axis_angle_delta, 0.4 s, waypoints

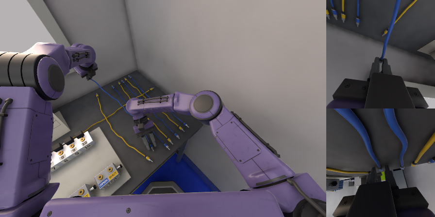R 344 53 880, -64 -31 -70, 44 -90 0, 25. L 706 416 1032, 34 43 -84, -79 62 0, 11. Base. Camera 124 -2 1486, 60 -2 -80, -3 -100 0

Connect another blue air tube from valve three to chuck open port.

right position: -0.2 -0.2 -0.4; rotation: 0.48 -0.61 -0.63 0.1; gripper: 0.0
left position: 0.0 0.0 0.0; gripper: 0.1
base: 0.0 0.0 0.0
